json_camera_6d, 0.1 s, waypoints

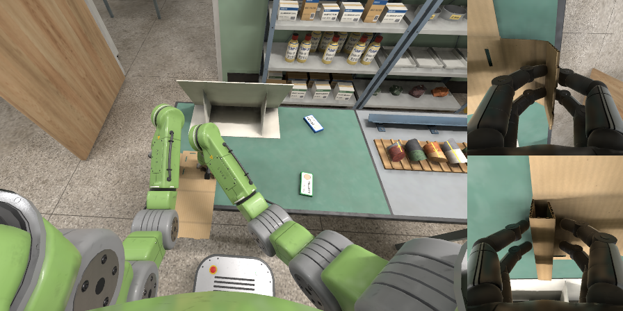R -80 43 814, 1 38 93, -100 -4 3, 42, tips 18 -29 147, 18 29 146, -18 29 147, -18 -29 147. L -275 15 800, -32 49 81, -95 -21 -25, 0, tips 18 11 142, 18 -3 142, -18 -3 142, -18 9 143. Base. Head 4 58. Camera 1595, 0 -53 -85
{"right": {"position": [-0.080, 0.043, 0.814], "rotation": [-0.049, 0.925, -0.377, -0.999, -0.042, 0.028], "gripper": 0.042, "thumb": [0.018, -0.029, 0.147], "index": [0.018, 0.029, 0.146], "middle": [-0.018, 0.029, 0.147], "ring": [-0.018, -0.029, 0.147]}, "left": {"position": [-0.275, 0.015, 0.800], "rotation": [-0.051, 0.845, -0.532, -0.946, -0.212, -0.246], "gripper": 0.000, "thumb": [0.018, 0.011, 0.142], "index": [0.018, -0.003, 0.142], "middle": [-0.018, -0.003, 0.142], "ring": [-0.018, 0.009, 0.143]}, "base": [0.000, 0.000, 0.000], "head": [0.071, 1.014]}

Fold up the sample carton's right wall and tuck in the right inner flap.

{"right": {"position": [-0.079, 0.048, 0.820], "rotation": [-0.049, 0.926, -0.374, -0.998, -0.035, 0.043], "gripper": 0.055, "thumb": [0.018, -0.029, 0.146], "index": [0.018, 0.042, 0.149], "middle": [-0.018, 0.029, 0.147], "ring": [-0.018, -0.029, 0.146]}, "left": {"position": [-0.261, 0.006, 0.786], "rotation": [-0.062, 0.841, -0.538, -0.953, -0.211, -0.219], "gripper": 0.000, "thumb": [0.018, 0.002, 0.138], "index": [0.018, 0.022, 0.125], "middle": [-0.018, 0.022, 0.125], "ring": [-0.018, -0.022, 0.123]}, "base": [0.000, 0.000, 0.000], "head": [0.070, 1.010]}
